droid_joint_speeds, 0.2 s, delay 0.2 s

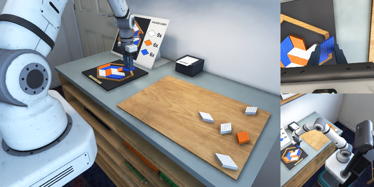R joints -27 44 97 0 40 31, 564 260 78, -1 0 -100, -7 -100 0, 33. Torso joints 530. Base. Camera 35 -431 466, 55 63 -54, 74 -67 -2

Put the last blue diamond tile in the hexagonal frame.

[-0.13, 0.19, -0.25, -0.02, 0.09, 0.02, 0.72, 0.000, 0.000, 0.000, 0.00]
